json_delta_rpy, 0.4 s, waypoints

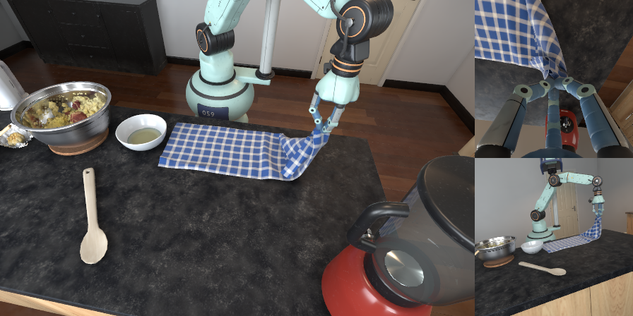R 419 396 190, 1 0 -100, 33 94 0, 0, tips 0 -7 148, 7 5 147, -7 4 148. Camera 944 243 570, -69 -9 -72, -17 99 3

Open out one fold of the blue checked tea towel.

{"arm": {"position": {"x": -5.3, "y": 66.6, "z": -102.2}, "rotation": {"roll": 0.6, "pitch": -0.1, "yaw": -15.4}, "grip": 0.26, "thumb": {"thumb_x": 0.0, "thumb_y": 28.5, "thumb_z": -19.6}, "index": {"index_x": -31.0, "index_y": -18.0, "index_z": -27.0}, "middle": {"middle_x": 34.4, "middle_y": -19.9, "middle_z": -30.4}}}
